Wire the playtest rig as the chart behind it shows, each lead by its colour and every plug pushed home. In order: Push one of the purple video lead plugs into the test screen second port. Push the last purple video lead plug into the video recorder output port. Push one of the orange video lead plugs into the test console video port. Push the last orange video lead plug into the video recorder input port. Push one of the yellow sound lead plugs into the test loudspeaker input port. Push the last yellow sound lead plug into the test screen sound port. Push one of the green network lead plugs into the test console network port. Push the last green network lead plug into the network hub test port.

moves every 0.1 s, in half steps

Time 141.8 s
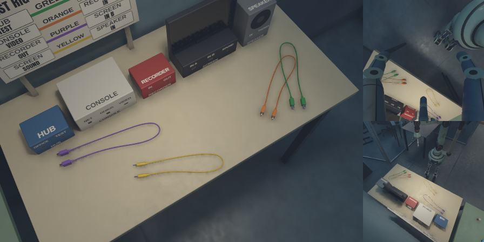C565 R630690321500600500425500434142t500418647i571541647m429541647e604628238

hold
B503500500
B511500500
B523500500
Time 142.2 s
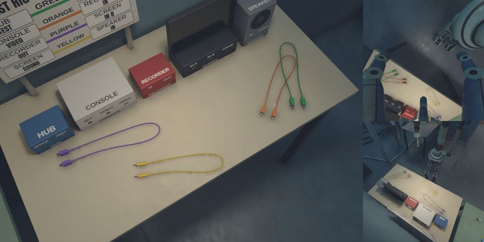C565 R629689322500600500425500434142t500418647i571541647m429541647e603628239

B535499500
B544499499
B551499499
B558499499
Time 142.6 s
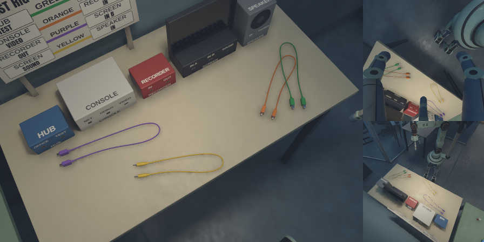C565 R615690338500600500425500434142t500418647i571541647m429541647e591628253

B562499499
B566500499
B566500500
B564499500
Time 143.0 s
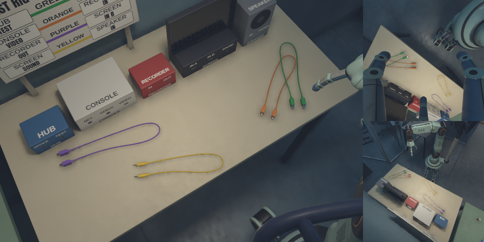C565 R596690360500600500425500434142t500418647i571541647m429541647e573628274

B561499499
B556499499
B548499499
B540499500
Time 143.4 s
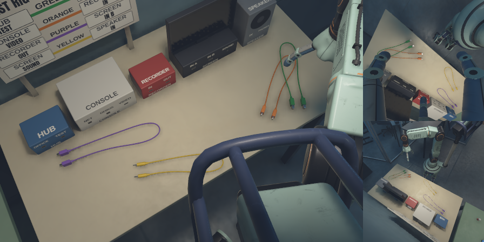C565 R582690378500600500424500435142t500418647i571541647m429541647e557628293

B529500500
B518500500
hold
hold
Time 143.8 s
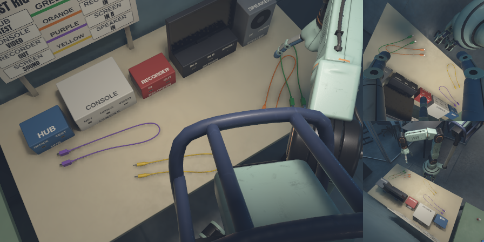C565 R577690383500600500424500434142t500418647i571541647m429541647e551628300

hold
hold
hold
hold
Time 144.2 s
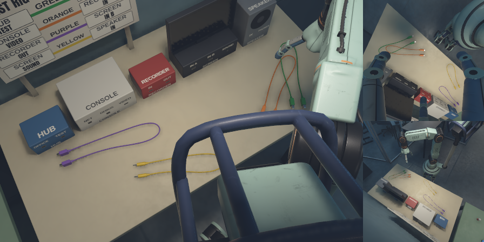C565 R578690383500600500424500435142t500418647i571541647m429541647e552628300

hold
hold
R483510501496506502500t500512500i490494500m510494500
R461522499492514506500
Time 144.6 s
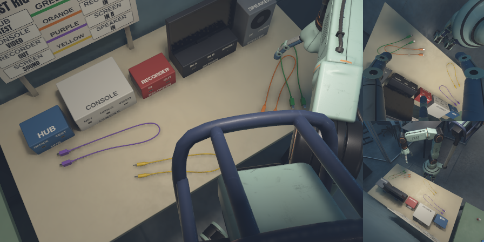C565 R577690383500600499423499436142t500421647i569539647m432539647e552628300

R439530494488520507500t500511499i491495499m509495499
R421534488486522508500t500507499i491495499m509495499
R402542483483526512500t500506500i490495500m510495500
R390546482481530512500t500505500i489494500m511494500
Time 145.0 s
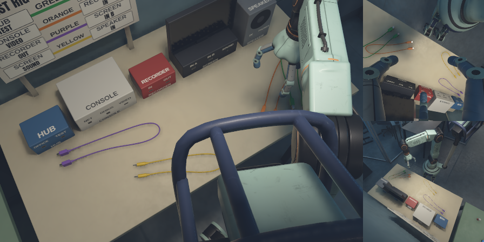C565 R557699379491599488413486453109t500435647i553531647m447531647e553628301

R381542481481530512500t500506500i489494500m511494500
R379536482482528514500t500507500i490494500m510494500
R381536486482528514500t500508500i490494500m510494500
R385540491482528514500t500508500i490494500m510494500
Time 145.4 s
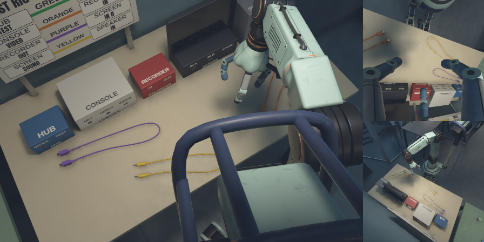C565 R534707376481596478407476472088t500442647i543525647m457525647e553628305

R381548490482530514500t500509500i490494500m510494500
R379550487483528512500t500509500i490494500m510494500
R383546485483528512500t500511500i490494500m510494500
R387542485484528513500t500512500i489494500m511494500
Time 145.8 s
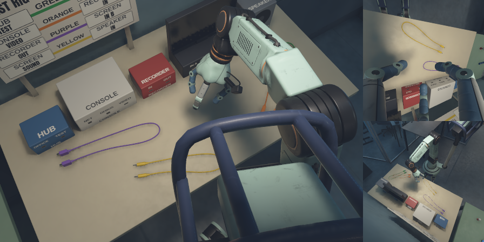C565 R504718372468590471406466499059t500456647i530517647m471517647e550630313

R388540487484528513500t500512500i489494500m511494500
R387538490484528513500t500512500i490494500m510494500
R383538487484528513500t500512500i495497500m505497500
R384538484484528513500t500512500i496498500m504498500
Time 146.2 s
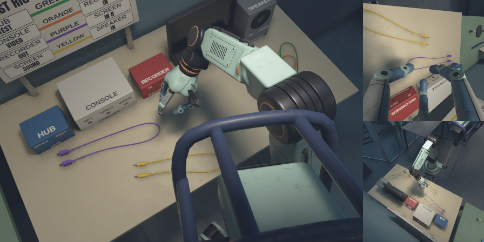C565 R479726369454583468411460522033t500471647i520511647m480511647e544633320

R386542483486528513500t500502499i496498498m504497498
R385544482486526513500t500510496i484491492m516490492
R388546483486526513500t500503499i496498498m504498498
R391546484486526513500t500513496i488493494m512493494
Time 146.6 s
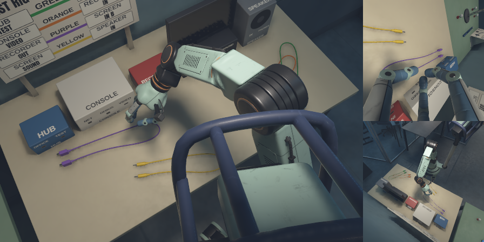C565 R454736364442575468421458544014t500479644i510506643m490506643e535638327

R386546483485526511500t500499502i508504504m492505504
R384544484485526511500t500500501i502501502m498501502
R384550484486526513500t500496503i509505505m491506505
R391554484488526512500i505503502
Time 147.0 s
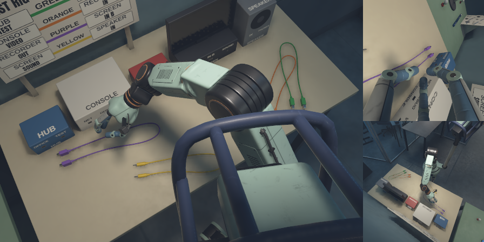C565 R429746360432567471433459562020t500480646i514508646m486509646e523646333

R395556484489524509500
R404554485491520508500
R421548488492514508500m499500500
R437542490496508506500
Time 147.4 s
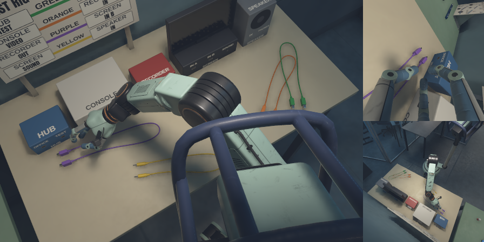C565 R411756357426563475442461572024t500479647i517510646m483510647e509658336

R458532494
R473522498501504502500
R488510503
R496502502
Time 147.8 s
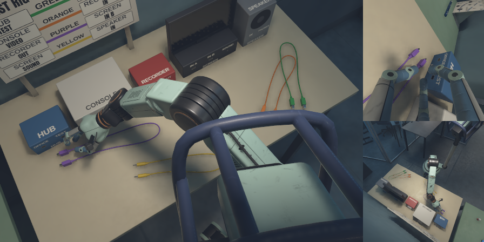C565 R404761356425562476445461574024t500479647i517510646m483510647e504663337

hold
hold
R488512497
R475522493
R467530490
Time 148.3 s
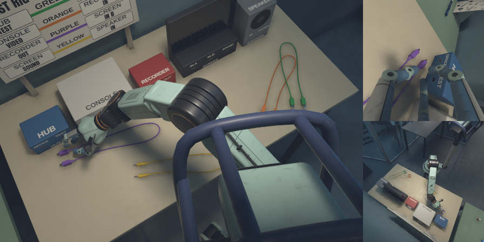C565 R402764355425562476445461573024t500479647i517510646m483510647e502665337

R466530493
R469526494
R475520493
R482516494
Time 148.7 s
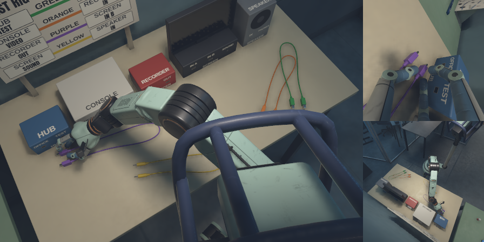C565 R395769353425562476445461574024t500479647i517510646m483510647e497671337

R489514496
R495510498
R497508499
R500506500
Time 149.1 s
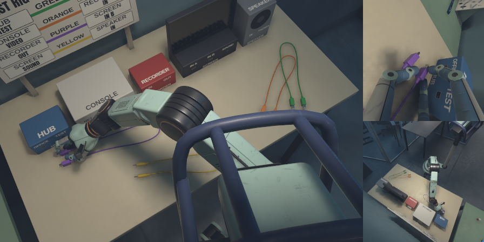C565 R394771353425561477445461574023t500481646i517510646m483510647e496673337

hold
Rt500498501m499500500
Rt500497501
Rt500503501i495497500m504497500
Rt500508501i492495500
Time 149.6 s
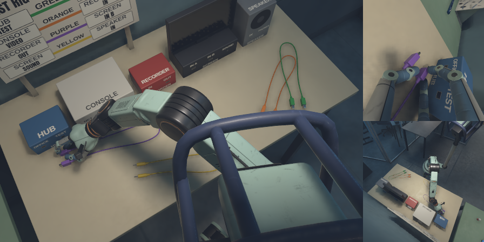C565 R394771353425561476445461574022t500482646i517510646m483510647e496673337

R503502501t500503501i496498500
Rt500504500i499500500m504497500
Rt500502499i497498498m502499499
Rt500506497i492495496m506496496
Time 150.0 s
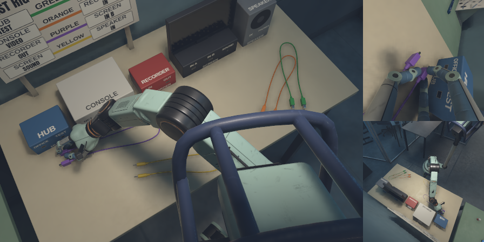C565 R394772353425562477445461574014t500486647i514508647m487508647e496673337

R502502499t500509496i488493494m510494494
hold
R501504502i488493494
Rt500509496i487492493m511492494
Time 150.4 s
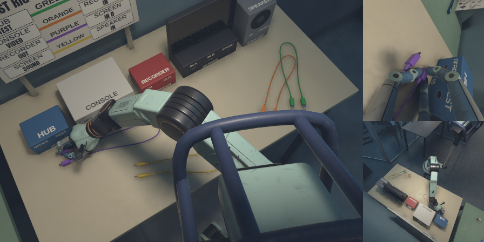C565 R394772353424561477445460574011t500488646i513508647m488508646e496673337

Rt500510495i486491492m512492493
R500500500i485491492m512491493
R500494500
R502484499
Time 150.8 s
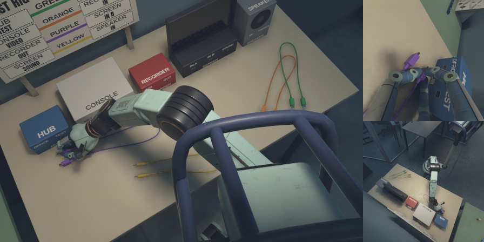C565 R394771353425561477445460574009t500488646i510506646m489508646e496672337

R502476499t500509495i491495495m510492494
R500470500t500508496i496498498m508492495
R500470500500498500500i497498498
R500480500m507492495
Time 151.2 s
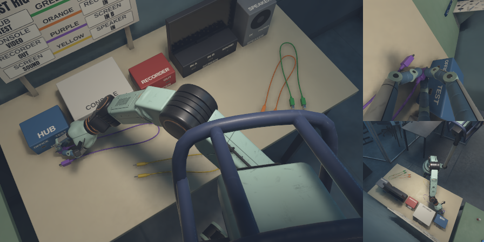C565 R394765353425562476444461573008t500488646i509505645m489508646e498669336

hold
hold
hold
R513488494497502499500m507491495
R528474490491504499500
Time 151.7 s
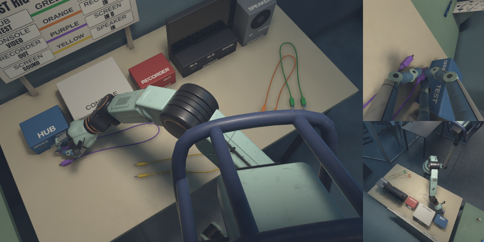C565 R395763352425562476445461574008t500488646i509505645m489508646e499667335

R551466493481510497500
R573464503474516496500
R593464519467522494500m507489494
R603468532463528494500t499510495i495497498m509488493
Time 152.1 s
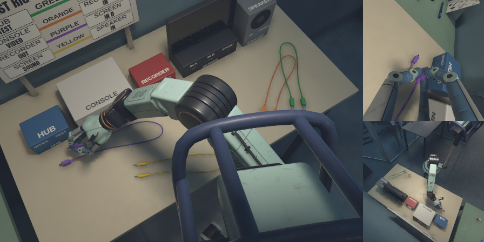C565 R410756353423559474453477585008t500488646i509505645m489508646e509657335

R605474538463532494500t499511494i494497497m510488492
R602482541463532494500t499512494m511488492
R601488542463532496500t499512494
R599490543464534498500t499512494
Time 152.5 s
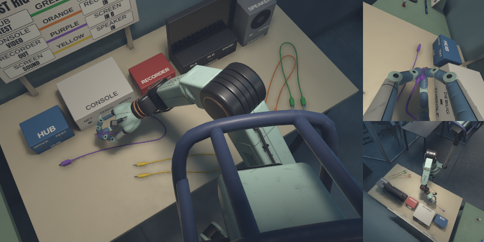C565 R432751362419555478476503597007t500488646i508505645m488507646e521649337

R599494543464534498500
R597498543465534500500
R593500549468536501500t499511494i496497498m510487492
R590502553468538503500
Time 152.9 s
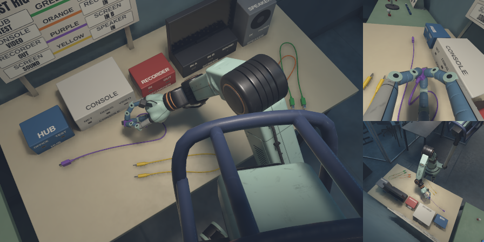C565 R453750372415550487502528596007t500488646i508505645m488507646e531646339

R589502549469538504500
R587500545469538504500
R583502547470536506500t499512494i497498499
R583506551471538508500
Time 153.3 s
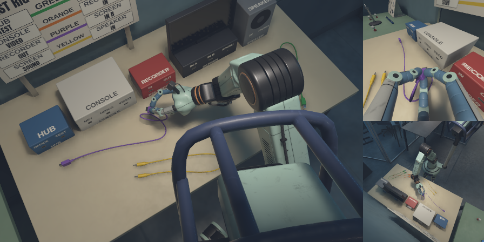C565 R473750383411545501526551582007t500488646i508505645m488507646e539645343

R584512553472538510500
R588516554472538512500
R590516557473538514500
R590516562474538515500t499512494i498498499
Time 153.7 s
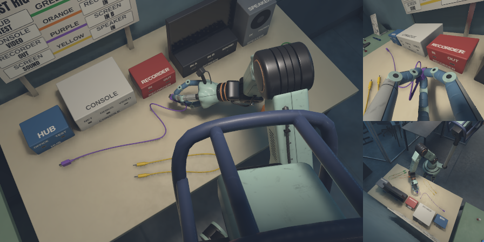C565 R489752394409540515540567563007t500488646i508505645m488507646e547649350

R590516562475538517500t499512494
R587518561477538518500t499512494
R585522561480536519500t499512494
R587528565483534520500t499512494
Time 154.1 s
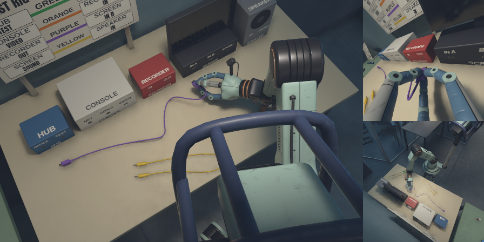C565 R509756408412532534544582537007t500488646i508505645m488507646e557655359

R581530572487528521500t499512494
R572530576491524519500t499512494
R551528569497518514500t499512494
R530524559502510510500t499512494
